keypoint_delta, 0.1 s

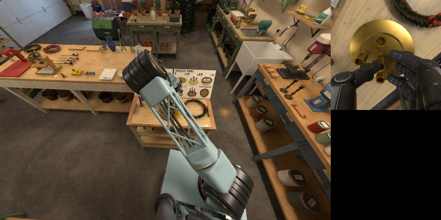R 69 840 624, -1 100 2, 56 2 -83, 32, tips 0 -24 175, 30 15 175, 0 31 179, -30 15 175. Camera 965, 0 83 56, 100 0 0

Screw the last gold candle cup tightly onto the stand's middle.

R555499479493498526501503487t500486501i500518503m500507499r500519503
